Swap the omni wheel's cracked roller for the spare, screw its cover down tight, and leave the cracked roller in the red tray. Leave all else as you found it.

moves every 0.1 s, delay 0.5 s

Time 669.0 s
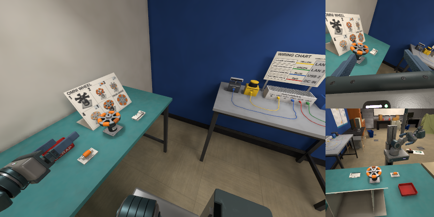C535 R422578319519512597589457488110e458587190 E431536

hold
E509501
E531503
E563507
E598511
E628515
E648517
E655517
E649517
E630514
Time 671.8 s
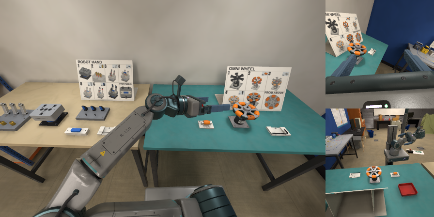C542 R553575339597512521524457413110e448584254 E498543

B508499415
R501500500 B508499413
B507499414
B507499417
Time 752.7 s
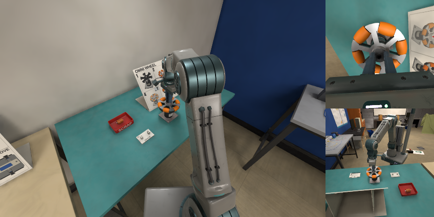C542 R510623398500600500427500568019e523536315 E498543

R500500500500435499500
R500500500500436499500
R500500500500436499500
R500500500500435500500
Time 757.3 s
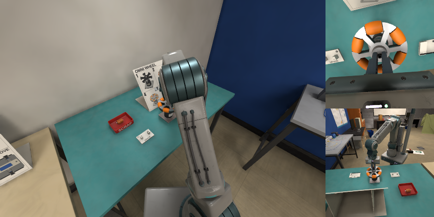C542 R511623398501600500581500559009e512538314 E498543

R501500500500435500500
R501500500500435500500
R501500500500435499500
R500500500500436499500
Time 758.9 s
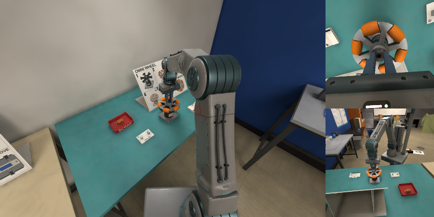C542 R510623398500600500426500433018e531536317 E498543

R500500500500436499500
R500499499500436499500
R500500500500435499500
R501500500500443500482
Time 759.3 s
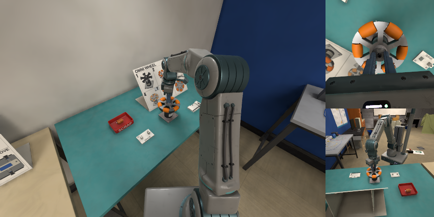C542 R510623398500600500507500400018e536537318 E498543

R500500500500485500500
R499500501500532501500
R499500501500559500500
R500500501500565501500
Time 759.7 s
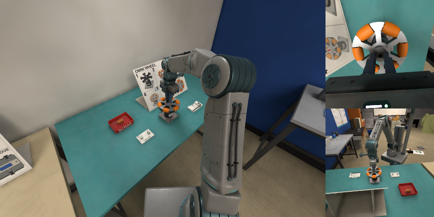C542 R510623398500600500582500443018e541538319 E498543

R500500501500566501500
R500500500500566501500
R500500500500565500500
R500500500500564500500
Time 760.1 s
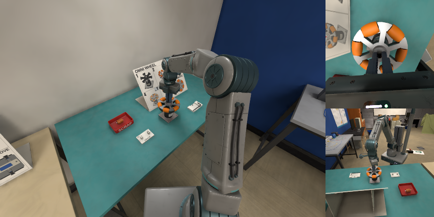C542 R510623398500600500570500429009e540538319 E498543

R500500500500564500500
R500500500500565501500
R500500500500565501500
R499500499500565501500
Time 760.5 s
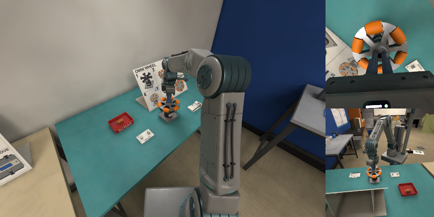C543 R510623398500600500487500401009e535537318 E498543

R499500499500564500500
R499500499500564501500
R499500499500564501500
R499500499500565501500
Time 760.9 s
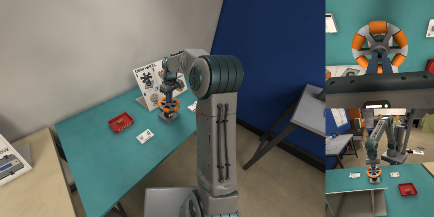C542 R510623398500600500414500448009e530536317 E498543

R499500499500565501500
R498500499500565501500
R498500499500564501500
R498500499500564501500
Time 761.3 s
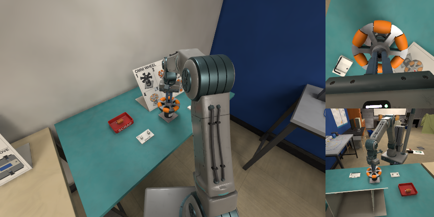C543 R511623398500600500406500535009e525536315 E498543

R498500500500564501500
R498500500500565501500
R498501500500565501500
R498501500500561501500
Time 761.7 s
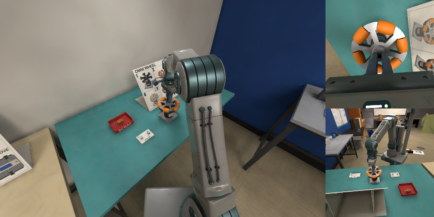C543 R511623398501600500469500595009e520536315 E498543

R498500500500539501500
R498500500500516501500
hold
hold
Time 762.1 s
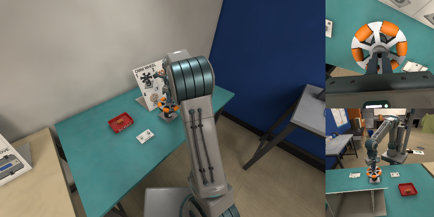C542 R511623398501600500555500583009e515537314 E498543

R498500500500475500515
R498500501500450500509
R498500500500435500500
R498500500500433500500
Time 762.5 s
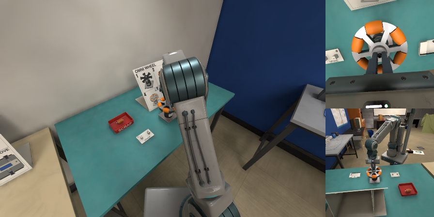C542 R511623398500600500581500559009e512538314 E498543

R498500500500433500500
R498500500500434500500
R499500500500435500500
R501500500500435500500
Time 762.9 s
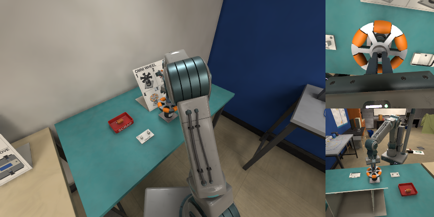C542 R511623398501600500540500592009e516537314 E498543

R501500500500435500500
R501500500500435499500
R501500501500436499500
R500500501500436499500
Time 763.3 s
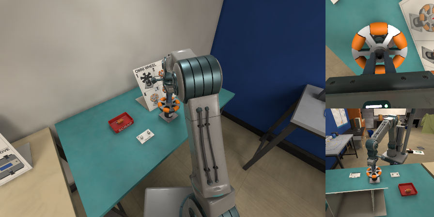C542 R510623398500600500452500588018e521536315 E498543

R501500500500435500500
R500500499500435500500
R500500499500435499500
R499500500500435499500
